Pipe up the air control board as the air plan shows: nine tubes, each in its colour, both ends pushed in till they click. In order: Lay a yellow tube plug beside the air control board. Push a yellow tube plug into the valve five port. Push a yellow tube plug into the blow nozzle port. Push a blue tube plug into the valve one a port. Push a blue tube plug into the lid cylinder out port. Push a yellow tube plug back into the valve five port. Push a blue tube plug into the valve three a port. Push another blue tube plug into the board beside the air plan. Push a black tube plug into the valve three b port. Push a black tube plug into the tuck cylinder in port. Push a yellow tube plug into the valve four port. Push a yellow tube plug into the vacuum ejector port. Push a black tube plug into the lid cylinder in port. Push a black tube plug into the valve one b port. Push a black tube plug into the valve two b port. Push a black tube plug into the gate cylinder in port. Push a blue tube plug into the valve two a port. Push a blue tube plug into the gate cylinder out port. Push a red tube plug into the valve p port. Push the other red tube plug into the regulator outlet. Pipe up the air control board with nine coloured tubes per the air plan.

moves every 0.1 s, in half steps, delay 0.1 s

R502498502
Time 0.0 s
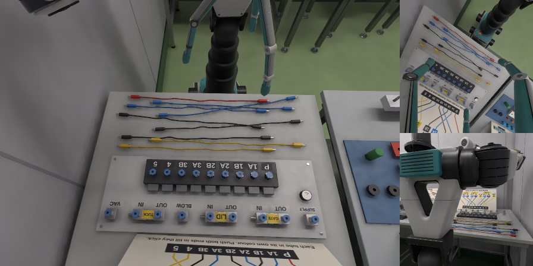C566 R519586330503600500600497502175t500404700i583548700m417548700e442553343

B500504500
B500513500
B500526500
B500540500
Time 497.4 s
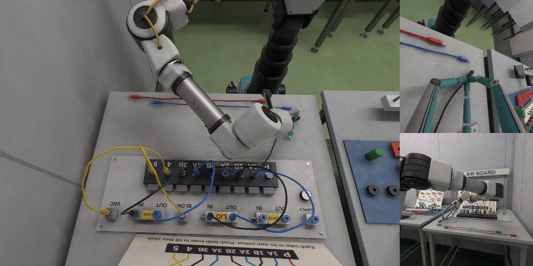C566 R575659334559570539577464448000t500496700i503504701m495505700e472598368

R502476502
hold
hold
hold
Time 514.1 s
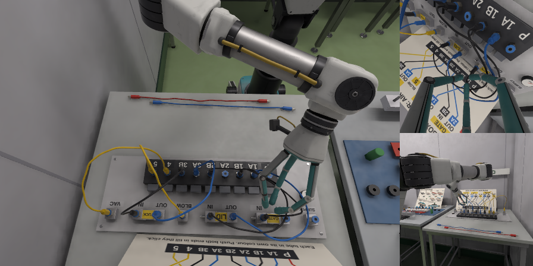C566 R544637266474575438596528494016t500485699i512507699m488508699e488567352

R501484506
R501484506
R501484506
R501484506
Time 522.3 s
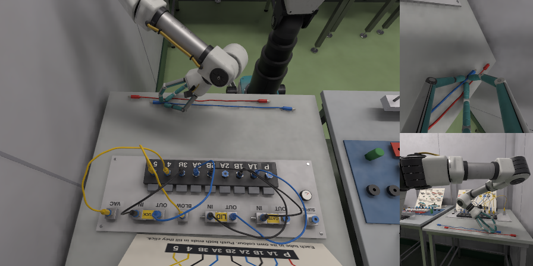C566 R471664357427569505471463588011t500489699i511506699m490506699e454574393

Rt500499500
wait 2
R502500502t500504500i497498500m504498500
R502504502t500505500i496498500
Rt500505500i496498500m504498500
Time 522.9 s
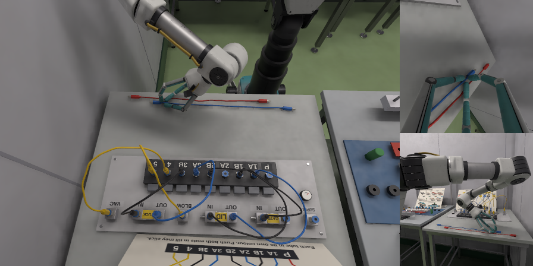C566 R471665357427569505471463588006t500491699i508505699m492505699e453574393

R502504500t500505500i496498500m504498500
R502504502t500505500i496497500m504497500
Rt500505500i496497500m505496500
R500504504t500505500i495497500m505495499
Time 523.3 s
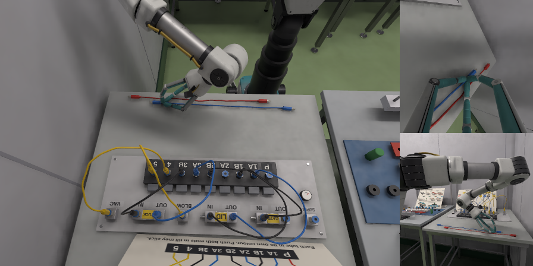C566 R471665356427568505471463588001t500494700i505504700m494506700e454574393

R500504504t500506500m506494499
Rt500502499i494496499m503496498
Rt500509496i489492494m512491494
Rt500517493i480487490m521485490
Rt500523490i473483485m528481485
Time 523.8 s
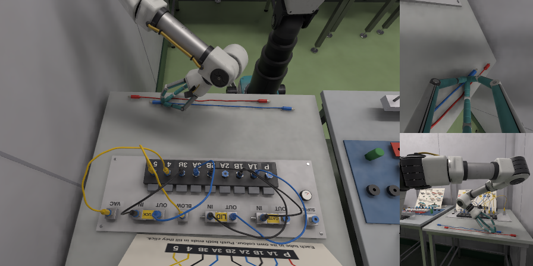C566 R471665356427568505471463588000t500496700i504504701m495506701e454575393

hold
hold
R502494504
R502484502
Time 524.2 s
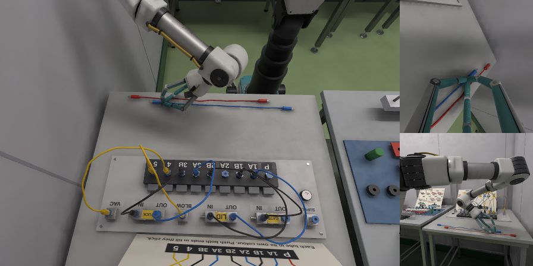C566 R471665356427568505471463588000t500496700i503503700m496505700e454575393

R504474502
R504468502t500517493i481488490m520486490
R506466503t500512496i488491494m514489494
R506466503
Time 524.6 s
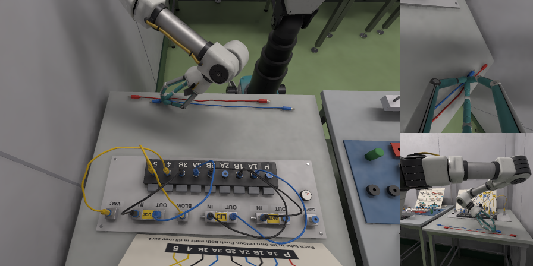C566 R471661357428569505471463588000t500495700i503503700m495505701e453574395

R506466503i487491494
R504468500
R504478500
hold
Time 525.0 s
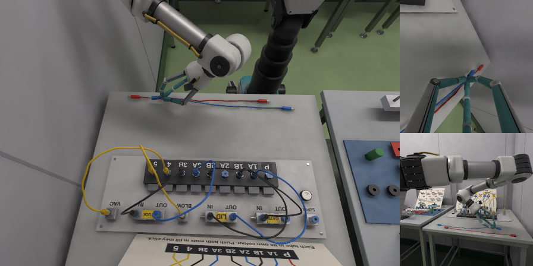C566 R472657357428569505471463588000t500495700i503503700m495505701e452573396

hold
hold
hold
R504490500496504498500
R504482496491510493500
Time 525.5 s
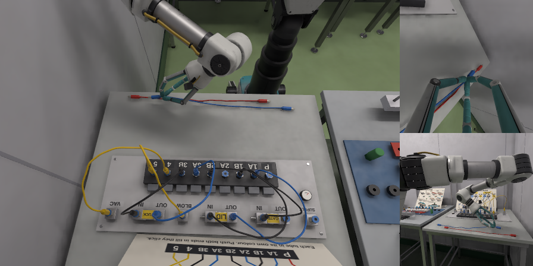C566 R472656356428569505471463588000t500495700i503503700m495505701e452573396

R507472493485516488500
R509466491482520486500
R512460487478524481500
R514456483476526481500
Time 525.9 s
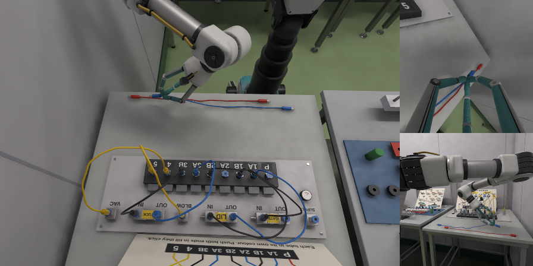C566 R473652355433574506477472593000t500495700i503503700m495505701e451572399

R516456482476528479500
R516458480476528479500
R518462480476530479500
R519464478474530479500
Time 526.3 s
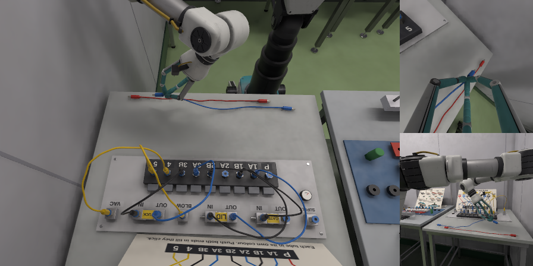C566 R476646352443582505490487599000t500495700i503503700m495505701e449572405

R521468478474528479500
R521470478474528479500
R521472478474528479500
R523472476474528479500
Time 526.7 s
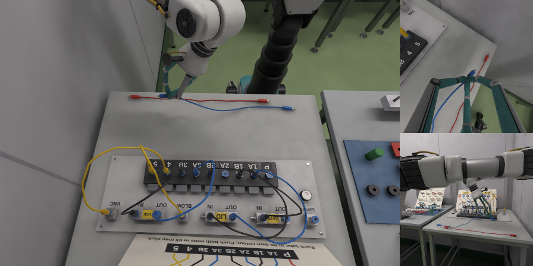C566 R480641347456590500508504600000t500495700i503503700m495505701e448571410

R527474477474528479500
R529474475474528479500
R533474476476528479500
R533476474476530479500
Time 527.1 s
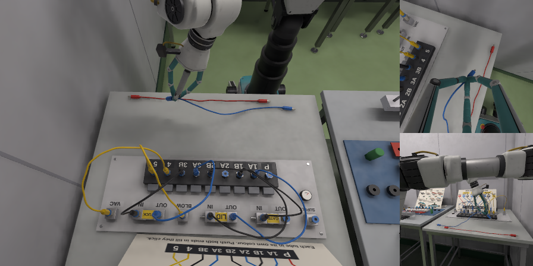C566 R485637342467594493525516595000t500495700i503503700m495505701e448572412

R537476472474528479500
R537478472474528477500
R539480472474528477500
R540482470474528477500
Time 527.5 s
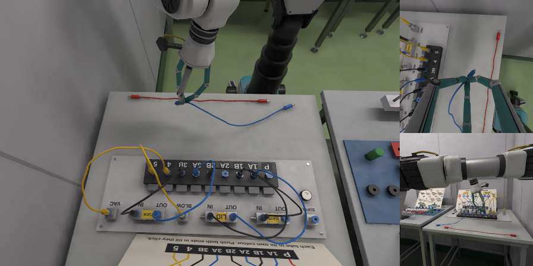C566 R491634337477596484543524587000t500495700i503503700m495505701e447571413

R540484466474528479500
R540488464474528479500
R541490460474528479500
R541492458474528477500
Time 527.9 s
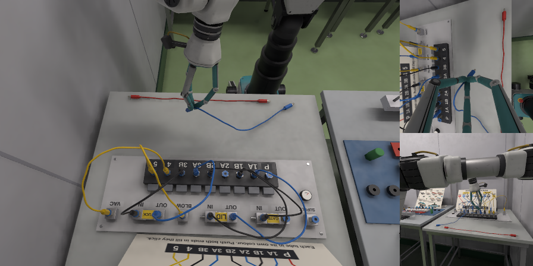C566 R498632330486595473560530574000t500495700i503503700m495505701e448571413

R545494457474528477500
R547496455474528479500
R556498448474528479500e507486471
R563502439476528479500e513482455
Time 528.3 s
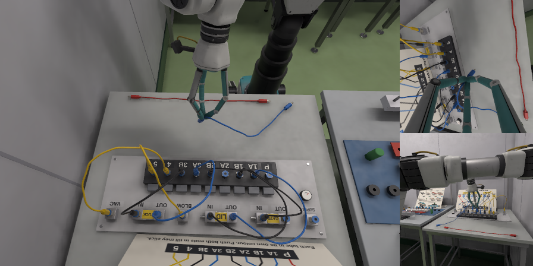C566 R505631323491593463573531560000t500495700i502503700m495505701e448571411

R571504430474528479500e519476442
R571504422474528479500
R560504416474528479500
R544506416478524479500
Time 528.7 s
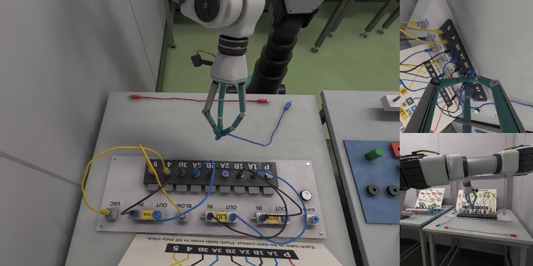C566 R516632310495587451586529543000t500495700i502503700m496505701e451567401

R523512420483516486500
R508516426
R499514439e512496469
R495512455
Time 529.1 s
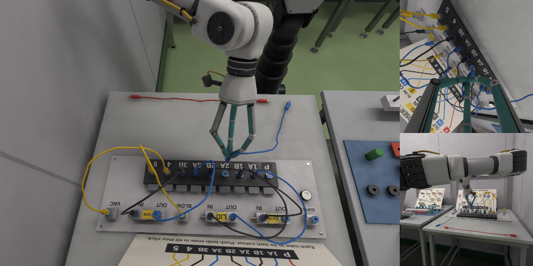C566 R520635295497583445591525533000t500495700i502503700m496505701e456566390

R495504475
R497500490
hold
R502498502
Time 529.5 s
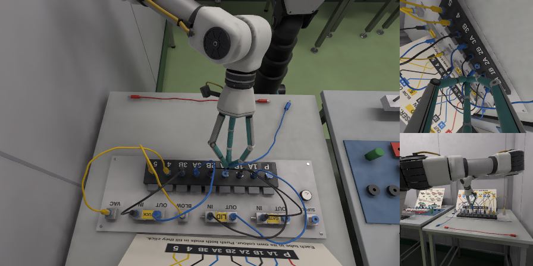C566 R519636291497583444591525533000t500495700i502503700m496505701e456565388

hold
hold
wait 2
R502504502498502498500
R502508504494502497500
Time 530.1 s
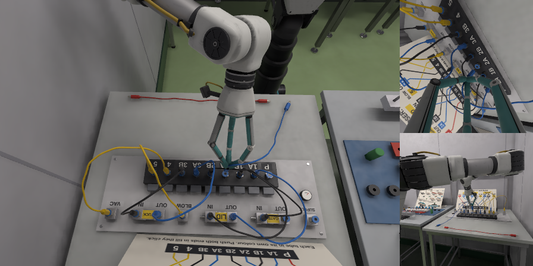C566 R519636291497583444591525533000t500495700i502503700m496505701e456565388

R501512506492500497500
R501512506490500497500
R501514506493500495500
R499514506493500495500
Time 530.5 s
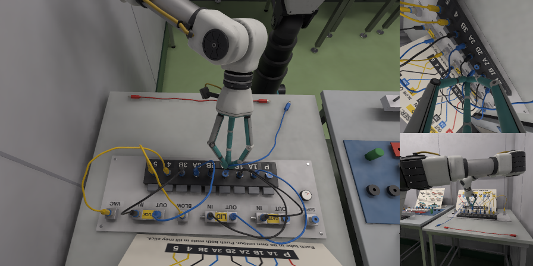C566 R519638291498581442592525531000t500495700i502503700m496505701e455567390

R501514506493500495500
R501510506492500497500
hold
hold
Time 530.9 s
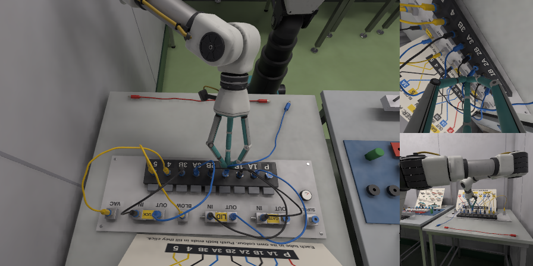C566 R519640292500578438592524530000t500495700i502503700m496505701e454569393

hold
hold
R502498502
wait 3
R502498502
hold
hold
R502500502
hold
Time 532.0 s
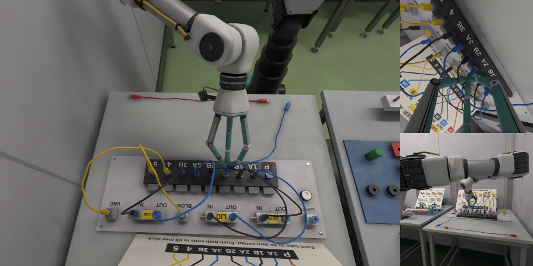C566 R519641292500578437592524530000t500495700i502503700m496505701e454569393

R502502502
R502504500
R502504500
hold
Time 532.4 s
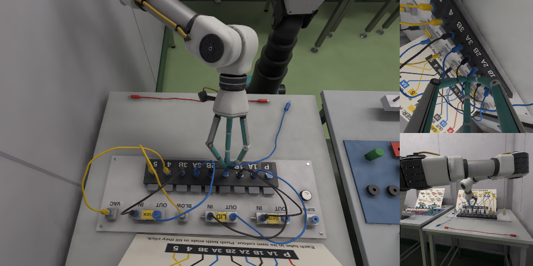C566 R519642292500578437592524530000t500495700i502503700m496505701e454569393

R502502502
R502504502
R502504502
R502504502
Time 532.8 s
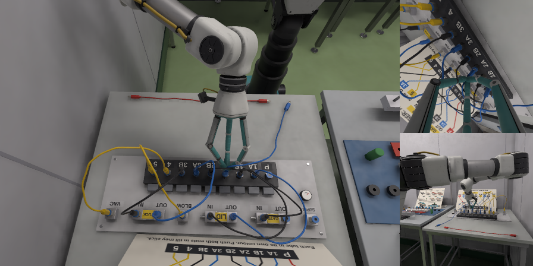C566 R519642292500578437592524530000t500495700i502503700m496505701e454569393

R502504502t500515495i485490493m516488492
R502506502t500517493i483489491m519486490
R502498502t500519492i481487490m521485489
Rt500521491i478486488m524484487
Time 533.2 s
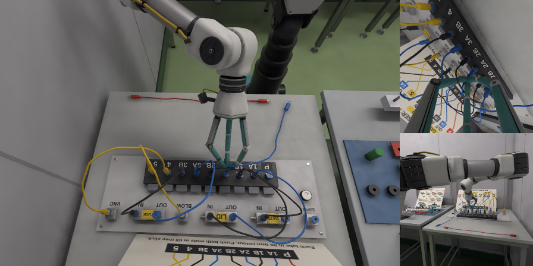C566 R519643292500578437592524530000t500495700i502503700m496505701e454570393

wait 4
Rt500519492i480486489m522484488
Rt500513495i488491494m514489493
R504498502
R504500504
R504502504
R502504504
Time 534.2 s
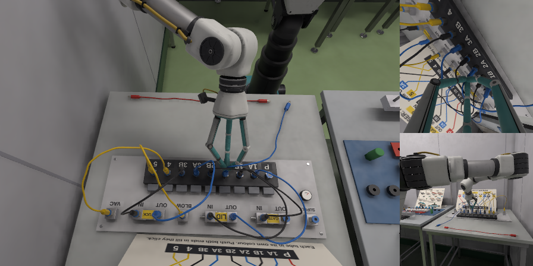C566 R519643292500578437592524530000t500495700i502503700m496505701e454570393

R502506502
R500506502t500514495i487491494m515488493
R500508502t500516494i484489492m518487491
R500508504t500518493i482488491m520486490
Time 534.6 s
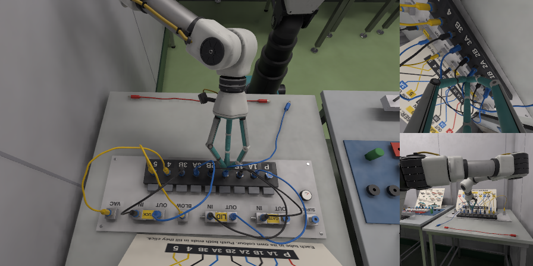C566 R519643292500578437592524530000t500495700i502503700m496505701e454570393

R502510504t500520492i480487489m522484488
R502510504t500521491i477485488m525483487
R502512504t500523490i475484486m527482485
R502512504
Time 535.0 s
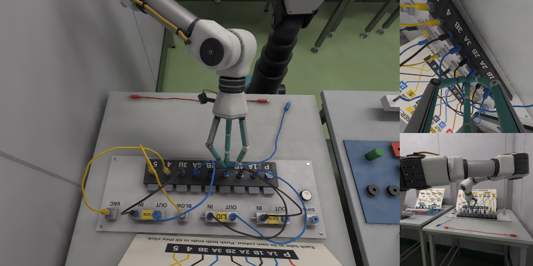C566 R519644292500577437592524530000t500495700i502503700m496505701e454570393

R502512504
R500514504
R500514504
R500516504502500500500
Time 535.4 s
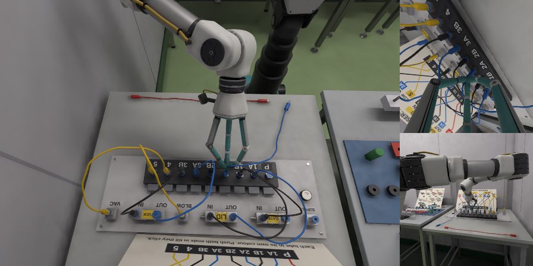C566 R519644292501577437592524530000t500495700i502503700m496505701e454570393

hold
R500516504
R500514504
R502514504
